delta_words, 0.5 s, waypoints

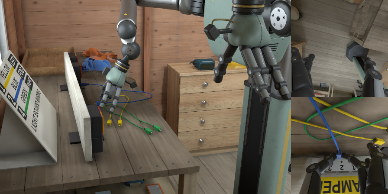R -170 489 1316, -49 85 -17, 34 1 -94, 9, tips 0 -16 145, 23 77 145, 0 11 145, -23 77 145. L 196 217 680, 0 100 0, -40 0 92, 126, tips 0 76 145, 23 -101 130, 0 -74 147, -23 -101 130. Base. Camera 541, 0 34 94, 100 -1 0

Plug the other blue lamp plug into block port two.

R left 7 down 1 near 7 tipaway 0 close 9t500509497i500500500m500486494r500500500 L right 1 up 1 away 1 tipaway 0t500500500i500498498r500498498 B500500500
